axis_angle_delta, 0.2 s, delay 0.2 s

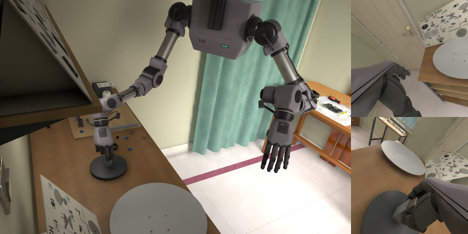R 589 -215 78, 1 0 -100, 59 81 0, 23, tips 15 26 124, 22 65 125, 5 65 125, -12 43 56, -28 40 51. L 460 420 306, 0 1 -100, -98 -20 0, 96, tips 15 12 123, 26 -105 124, 5 -106 125, -16 -106 122, -40 -102 103. Base. Camera 1271 485 857, -76 -42 -50, -52 85 9

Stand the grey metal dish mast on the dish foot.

right position: 0.1 -0.1 -0.6; rotation: -0.60 -0.51 0.61 0.2; gripper: 0.9; thumb: 0.4 3.8 -1.7; index: -0.2 -2.1 -0.8; middle: 0.0 -1.8 -0.8; ring: 0.0 -0.1 0.0; little: 0.0 0.0 0.0
left position: 0.0 0.0 0.0
base: 0.0 0.0 0.0
